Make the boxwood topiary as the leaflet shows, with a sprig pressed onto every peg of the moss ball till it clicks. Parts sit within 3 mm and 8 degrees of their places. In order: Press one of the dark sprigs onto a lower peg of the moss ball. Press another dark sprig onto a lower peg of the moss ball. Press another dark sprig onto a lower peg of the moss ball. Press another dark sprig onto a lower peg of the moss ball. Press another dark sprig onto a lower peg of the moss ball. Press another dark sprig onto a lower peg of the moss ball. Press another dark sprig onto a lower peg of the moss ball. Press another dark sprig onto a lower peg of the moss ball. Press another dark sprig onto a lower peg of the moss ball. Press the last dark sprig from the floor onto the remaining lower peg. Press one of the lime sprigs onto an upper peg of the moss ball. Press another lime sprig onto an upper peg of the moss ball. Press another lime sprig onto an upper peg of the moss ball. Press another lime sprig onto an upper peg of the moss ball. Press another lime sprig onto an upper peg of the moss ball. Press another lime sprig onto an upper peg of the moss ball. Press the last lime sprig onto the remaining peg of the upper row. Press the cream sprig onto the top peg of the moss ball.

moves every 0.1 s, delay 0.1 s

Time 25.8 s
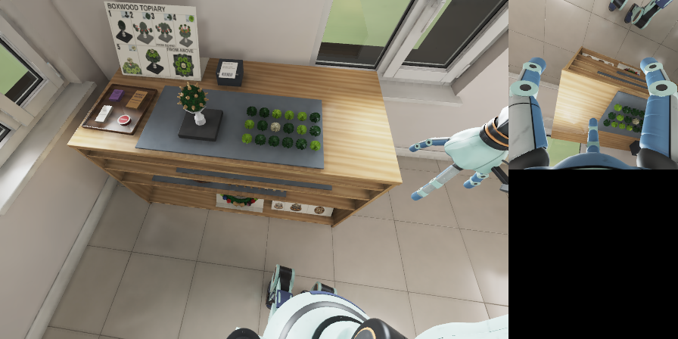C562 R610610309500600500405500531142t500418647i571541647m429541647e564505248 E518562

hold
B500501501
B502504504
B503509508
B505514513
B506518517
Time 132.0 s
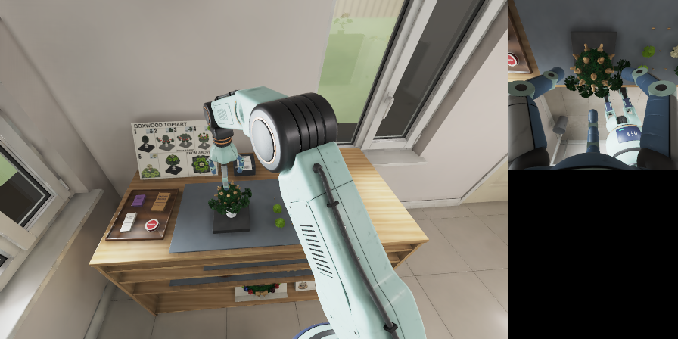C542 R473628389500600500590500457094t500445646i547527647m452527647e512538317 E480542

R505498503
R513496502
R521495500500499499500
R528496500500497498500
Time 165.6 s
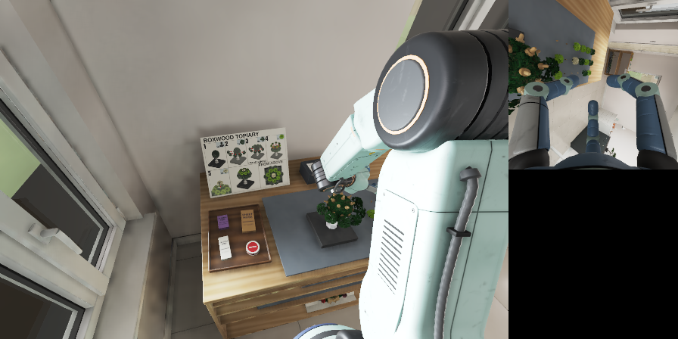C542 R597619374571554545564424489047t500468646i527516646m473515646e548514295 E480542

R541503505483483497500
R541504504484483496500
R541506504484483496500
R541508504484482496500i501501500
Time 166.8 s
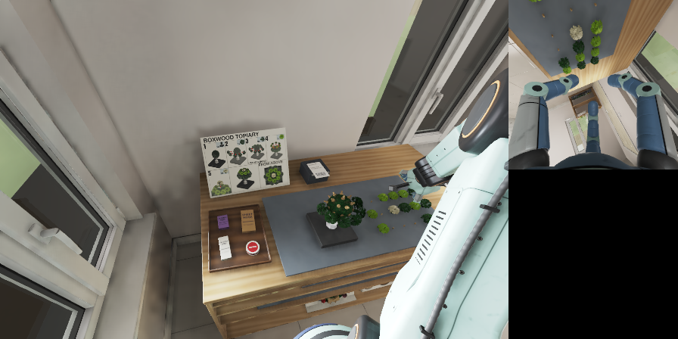C542 R649633379544576548520440578050t500467646i528517646m471516646e579526302 E480542

hold
hold
hold
hold
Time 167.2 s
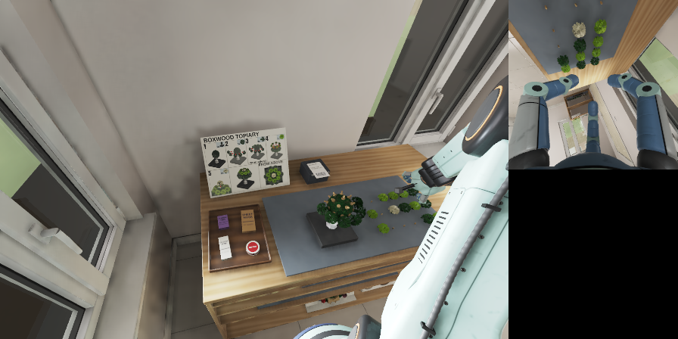C542 R649633380544576548518440578050t500467646i528517646m471516646e580526302 E480542

R504502500499498499500t500499500i501500500m499501500
R509503500497496498500
R515506501495494498500
R519507502494493498500
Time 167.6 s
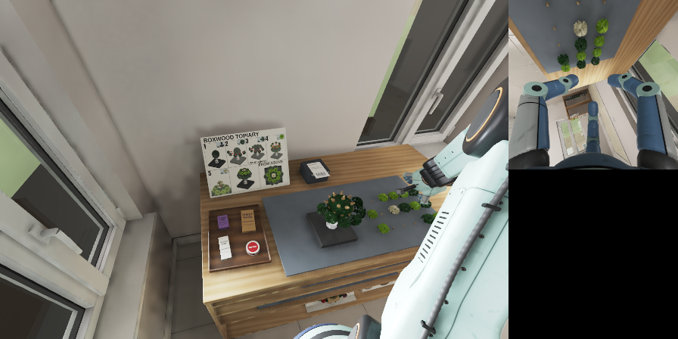C542 R652634380543577547514442581052t500466646i529517646m471517646e582528303 E480542

R524510502492490497500
R528512502491488496500
R530514502492487496500
R531516502492486496500
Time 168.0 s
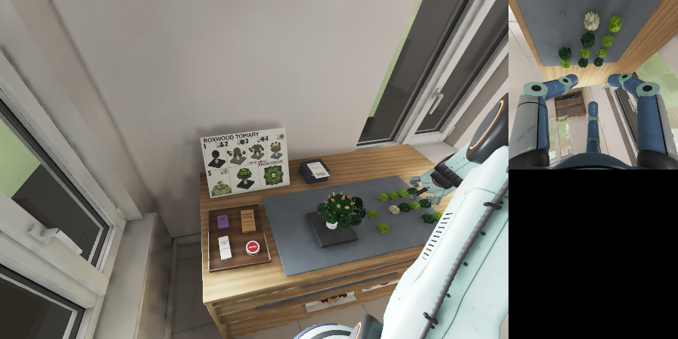C542 R663639380539580545498452588052t500466646i529517646m470517646e591535306 E480542

R529517502493485495500
R529519502494485495500
R529522502495486496500
R529525502495485496500
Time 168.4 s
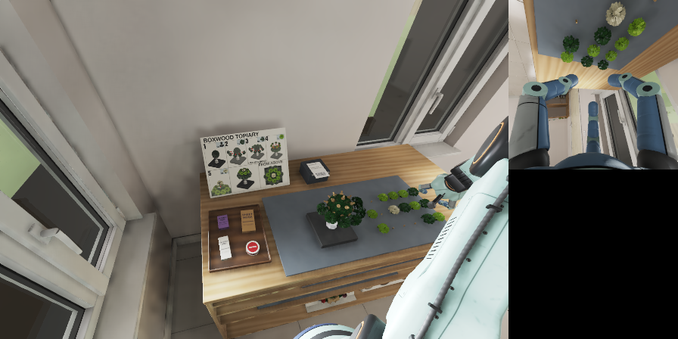C542 R676647381535583544475463589052t500466646i529517646m470517646e601546308 E480542

R528529502496485495500
R524532501497487495500
R518537500498490496500
R513537501500493497500
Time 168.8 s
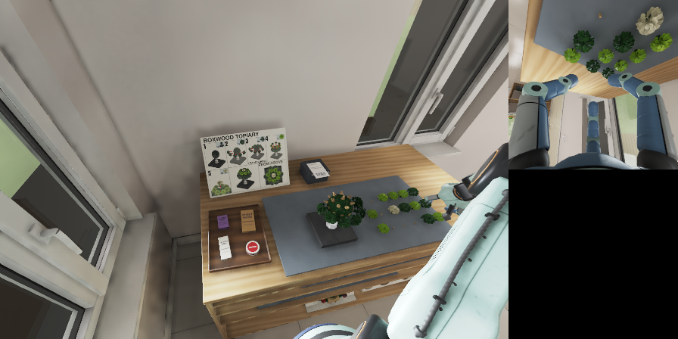C542 R687660382530584546455470584052t500466646i529517646m470517646e611561310 E480542

R508535501500495498500
R505529500
R502521499500500499500
R501515500
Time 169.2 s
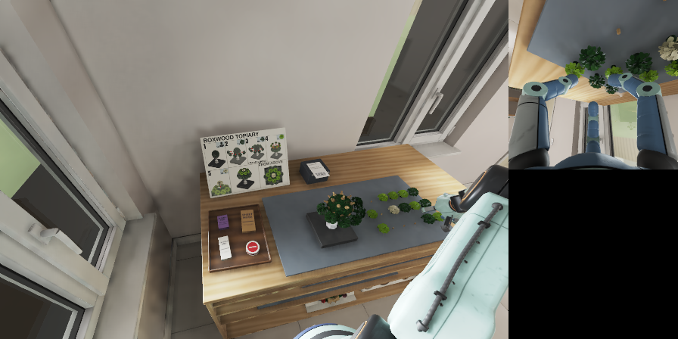C542 R690674382529583547449472581052t500466646i529517646m470517646e615572311 E480542

R500509500
hold
hold
hold
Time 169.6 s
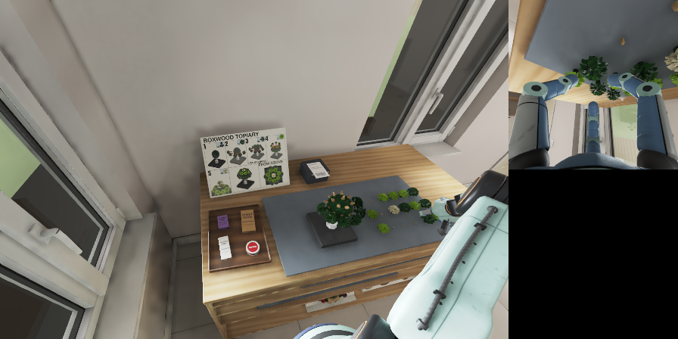C542 R690677382530583547449472581052t500466646i529517646m470517646e615573311 E480542

R500505500500499500500
R500509500
R500512500
R500513501
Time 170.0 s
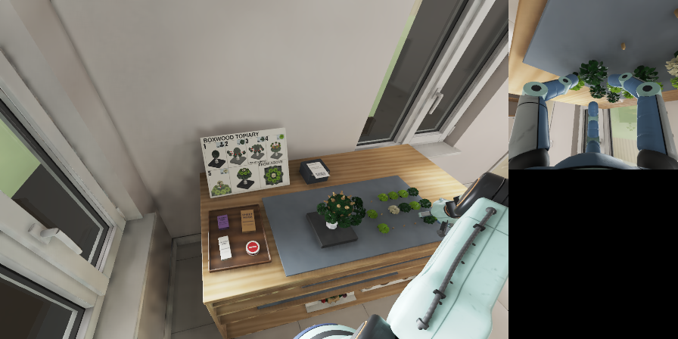C542 R690681382529583547448472581052t500466646i529517646m470517646e616576312 E480542

R500512501
R500511500
R500509500
R500507500
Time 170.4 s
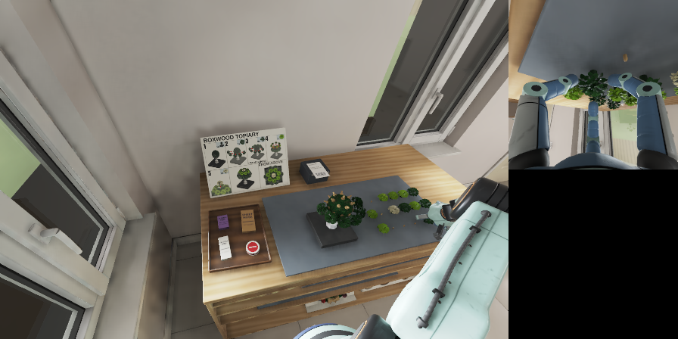C542 R690685382529583547448472581052t500466646i529517646m470517646e617579312 E480542

R500505500
hold
R500501500
hold
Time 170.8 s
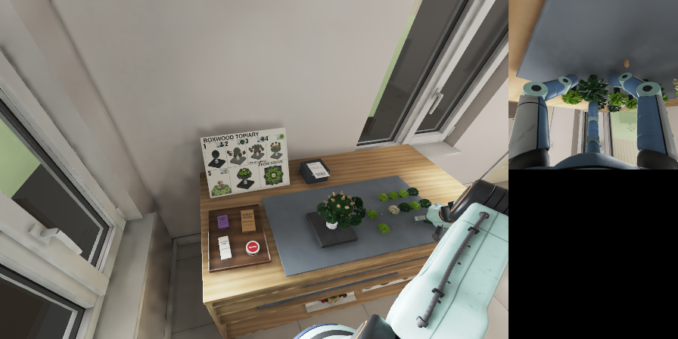C542 R690687382530583547448472581052t500466646i529517646m470517646e617581312 E480542

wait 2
R500501500
R500502500t500504500i496498500m503498500
hold
Rt500504500m503498500
Rt500504500i496498500m503498500
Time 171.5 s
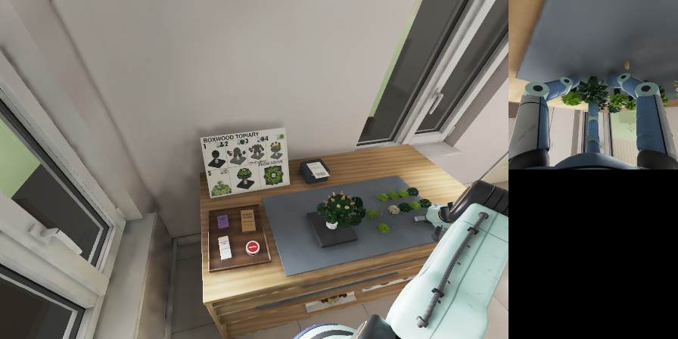C542 R690688382530583547448472581046t500469646i526515646m473516646e617581312 E480542

Rt500504500m503498500
Rt500504500i496498500m503498500
Rt500504500i496498500m503498500
Rt500501500i499500500m500500501
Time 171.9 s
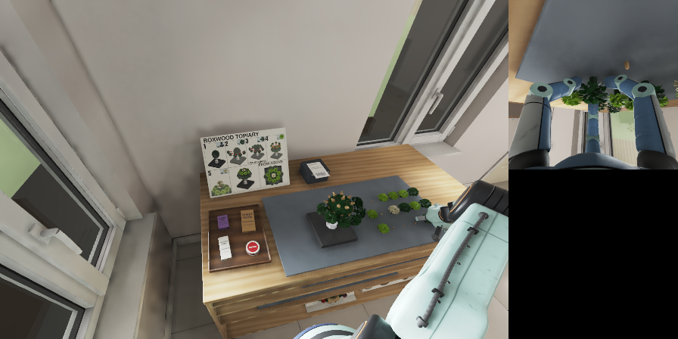C542 R690687382530583547448472581038t500474647i523513646m475514646e617581312 E480542

Rt500503498i496497498m505498498
Ri495497498m506497498
Rt500505499i495496498m507496498
Rt500506499i493496498m508495498
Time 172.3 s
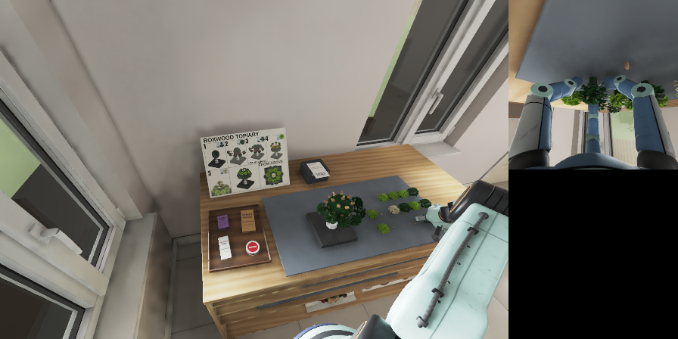C542 R690687382530583547448472581037t500474646i522513646m476514646e617581312 E480542

Rt500511496i486493494m514492494
R500499499t500516493i480489490m520488489
R500498499m521488489
R500496499
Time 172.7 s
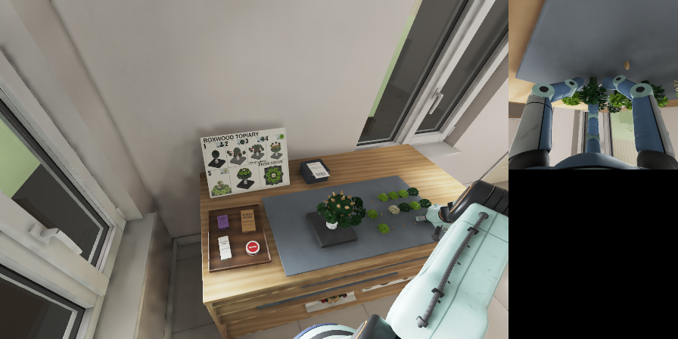C542 R690687382530583547448472581034t500476646i521512646m477513646e617581312 E480542

R500493499t500514494
R499490499i482492491m520488490
R499486499t500506498i492497497m511493495
R500484500t500504500i496498500m504498500
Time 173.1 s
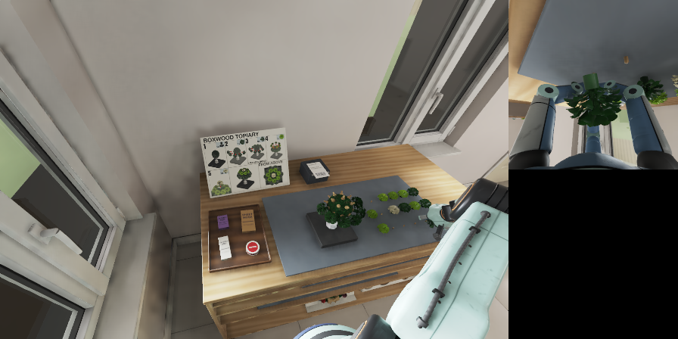C542 R690684382530583548448472581001t500489640i506503638m493504638e616577312 E480542

R500501500t500493506i508505508m492505508
Rt500494505i507505507m493504507
Rt500499504i504503505m496503505
Rt500505502i499500502m501500502
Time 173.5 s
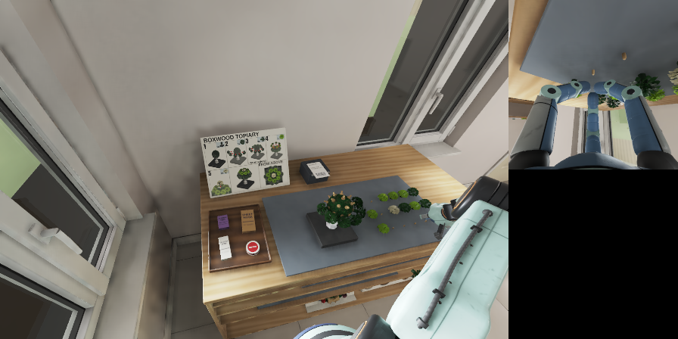C542 R690684382529583547448472581013t500485646i512507645m487507646e616578312 E480542

Rm503498501
Rt500506500i496498500m504498500
Rt500506500i496497500m505497500
Rt500506500i496497500m505497500
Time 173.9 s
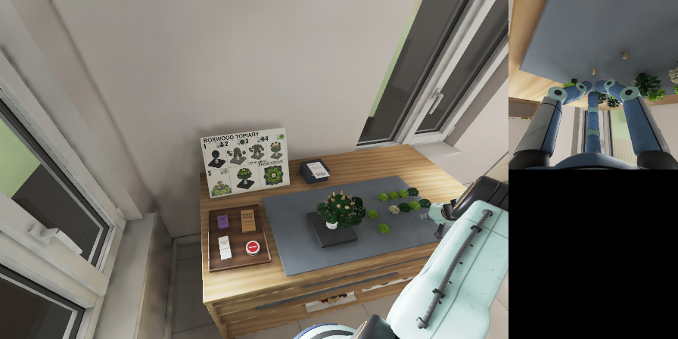C542 R690683382530583547448472581004t500492647i509505647m490506647e616578312 E480542

Ri496497500m505497500
Rt500504498i496497498m504497498
Rt500511494i487492492m513492492
Rt500515491i482489488m518489488
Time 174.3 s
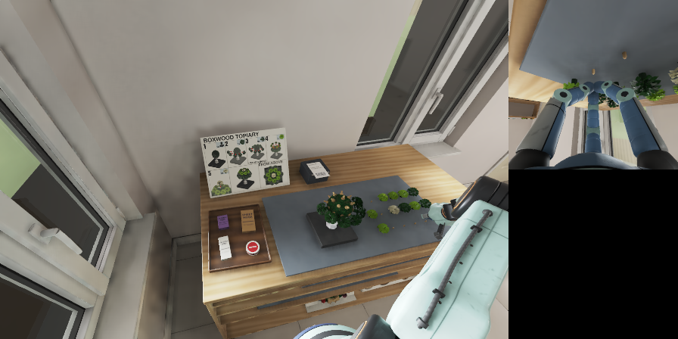C542 R690683382530583547448472581000t500494648i507504647m493504648e616578312 E480542

Rt500518489i478487484m522487484
hold
hold
hold
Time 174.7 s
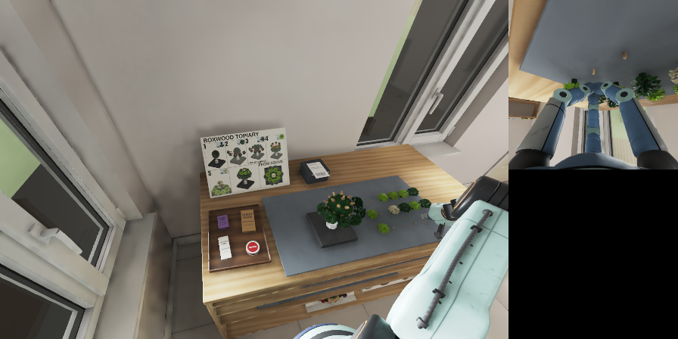C542 R690683382530583547448472581000t500495647i506504647m494504647e616578312 E480542

hold
hold
hold
hold
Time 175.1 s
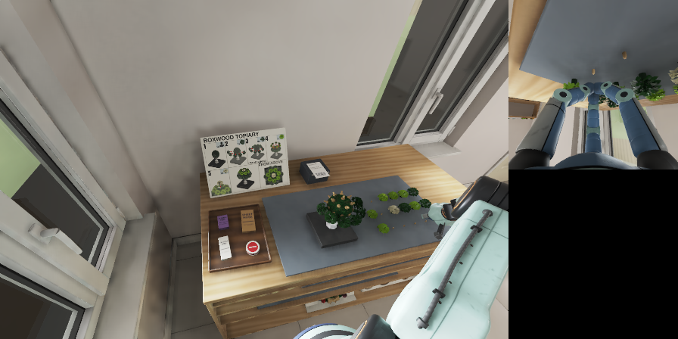C542 R690683382530583547448472581000t500495647i506504647m494504647e616578312 E480542

hold
hold
hold
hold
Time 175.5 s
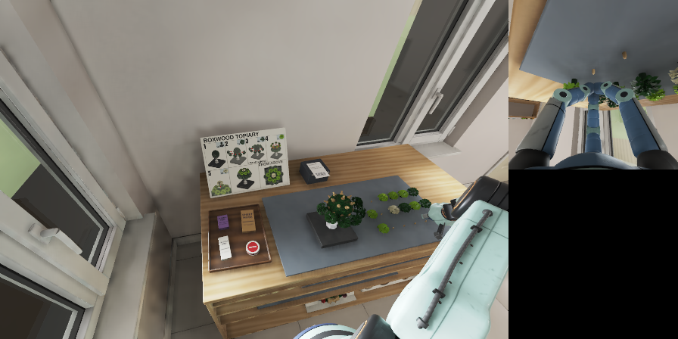C542 R690683382530583547448472581000t500495647i506504647m494504647e616578312 E480542

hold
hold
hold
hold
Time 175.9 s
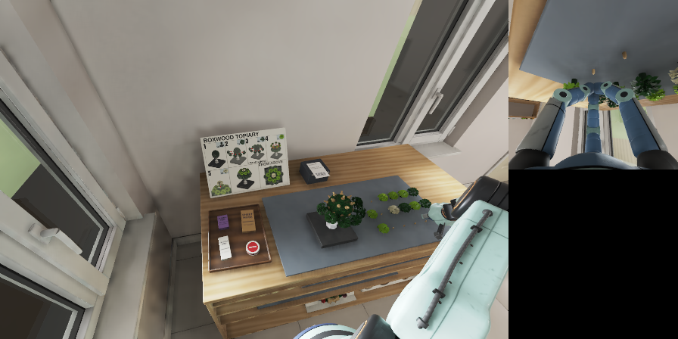C542 R690683382530583547448472581000t500495647i506504647m494504647e616578312 E480542

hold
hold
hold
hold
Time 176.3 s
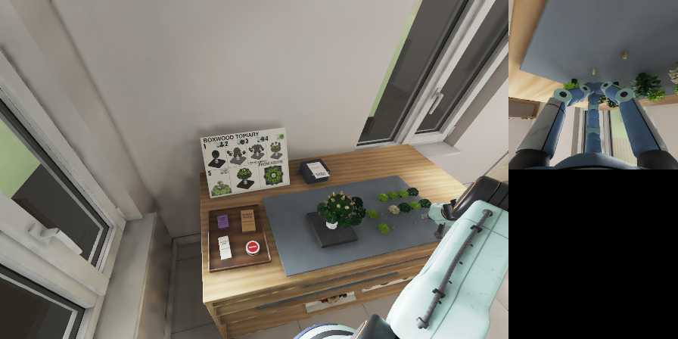C542 R690683382530583547448472581000t500495647i506504647m494504647e616578312 E480542

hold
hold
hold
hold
